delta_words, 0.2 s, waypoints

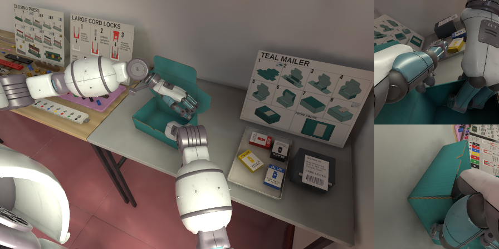R -25 714 586, 38 74 55, -84 3 54, 3, tips 21 48 150, 30 71 153, 5 71 154. L -47 661 636, 20 97 -14, -95 23 20, 0, tips 83 -118 98, 32 -83 120, 6 -85 127. Base. Camera 1548, -2 74 67, 100 3 0

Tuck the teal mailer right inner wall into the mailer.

R down 4 near 1 tipaway 0 close 3t510529486i499482492m502486493 L right 11 down 23 near 5 tipaway 0t500500500i500501500m500501499 B500499500
